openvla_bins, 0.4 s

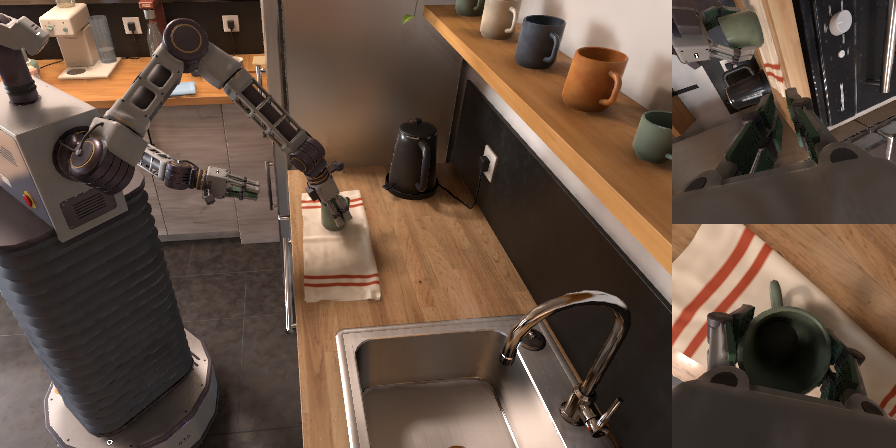R 2 -39 1439, 34 63 70, 44 55 -71, 80. L -264 -107 1522, 95 18 27, -31 78 55, 17. Camera 898, 1 -79 -61

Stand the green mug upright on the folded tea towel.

128 130 130 128 128 128 142 128 128 128 128 128 128 39
